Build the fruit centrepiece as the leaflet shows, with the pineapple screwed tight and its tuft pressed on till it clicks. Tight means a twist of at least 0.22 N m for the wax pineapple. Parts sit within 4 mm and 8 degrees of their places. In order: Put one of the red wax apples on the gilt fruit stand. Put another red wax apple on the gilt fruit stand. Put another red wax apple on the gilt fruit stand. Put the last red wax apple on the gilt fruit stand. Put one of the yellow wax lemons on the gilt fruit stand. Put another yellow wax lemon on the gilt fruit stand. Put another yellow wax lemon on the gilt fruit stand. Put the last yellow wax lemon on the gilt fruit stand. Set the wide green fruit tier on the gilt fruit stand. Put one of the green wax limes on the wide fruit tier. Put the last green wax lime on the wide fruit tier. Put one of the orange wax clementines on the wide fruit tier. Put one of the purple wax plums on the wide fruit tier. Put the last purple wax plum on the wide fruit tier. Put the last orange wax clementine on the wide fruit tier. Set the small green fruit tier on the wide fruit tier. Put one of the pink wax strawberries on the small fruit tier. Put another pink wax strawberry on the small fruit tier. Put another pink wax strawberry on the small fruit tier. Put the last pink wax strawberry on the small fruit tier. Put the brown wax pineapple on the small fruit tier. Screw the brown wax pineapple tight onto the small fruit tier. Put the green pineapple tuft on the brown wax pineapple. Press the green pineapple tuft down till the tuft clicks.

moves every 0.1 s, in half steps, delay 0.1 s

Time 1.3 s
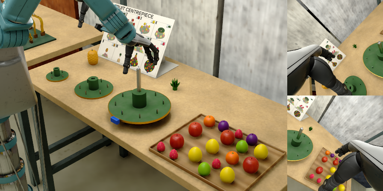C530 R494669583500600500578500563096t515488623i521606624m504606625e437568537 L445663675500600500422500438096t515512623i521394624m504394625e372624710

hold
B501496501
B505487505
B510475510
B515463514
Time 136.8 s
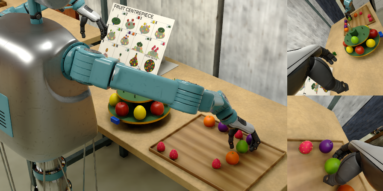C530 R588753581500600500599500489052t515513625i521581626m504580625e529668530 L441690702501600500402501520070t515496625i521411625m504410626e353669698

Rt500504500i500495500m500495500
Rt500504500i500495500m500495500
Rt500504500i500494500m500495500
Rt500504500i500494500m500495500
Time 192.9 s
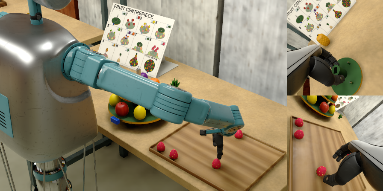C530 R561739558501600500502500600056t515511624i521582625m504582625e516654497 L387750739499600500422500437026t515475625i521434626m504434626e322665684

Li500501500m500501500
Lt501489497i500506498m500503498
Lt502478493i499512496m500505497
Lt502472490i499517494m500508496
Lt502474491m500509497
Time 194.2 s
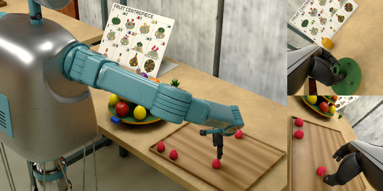C530 R561739558501600500502500600056t515511624i521582625m504582625e516654497 L387739739499600501422500438022t516473624i522436625m504435625e320658683

L523414482500516500500m500510496
L534420472498518500500
L543426465498518498500
L551436456498518500500
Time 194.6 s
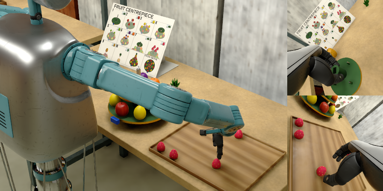C530 R561739558501600500502500600056t515511624i521582625m504582625e516654497 L392722735499600501416500446021t515472624i520436625m503436625e318649682

L558442450500518500500
L564450447500516500500
L566454447500516500500
L566456447498518500500
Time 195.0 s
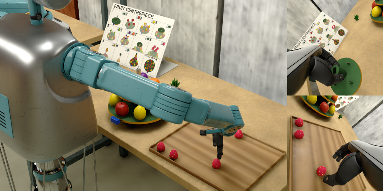C530 R561739558501600500502500600056t515511624i521582625m504582625e516654497 L404709725499600501410500457021t515472624i520436625m503436625e319650683

L566458449498518500500
L564458449500518498500
L562456448500518498500
L562456446500518500500
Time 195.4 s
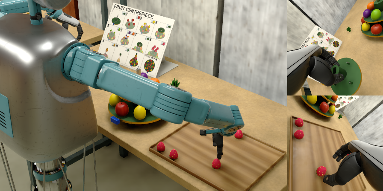C530 R561739558501600500502500600056t515511624i521582625m504582625e516654497 L417700714500600501405500469021t515472624i520436625m503436625e325660687

L562458444500518500500
L562462442500518500500
L564464443500518500500e576518530
L566466443498518500500
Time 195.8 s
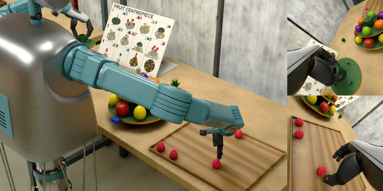C530 R561739558501600500502500600056t515511624i521582625m504582625e516654497 L430691702500600501402500481021t515472624i520436625m503436625e339668693

L570472443498518500500t501475491
L573480441500516500500
L575486439500516500500
L575492437500518498500
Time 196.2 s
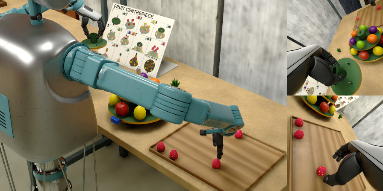C530 R561739558501600500502500600056t515511624i521582625m504582625e516654497 L445685690500600501400500494021t515472624i520436625m503435625e358671698

L575498437500518498500
L573500439500518500500
L571500439500518500500
L571498439500518498500
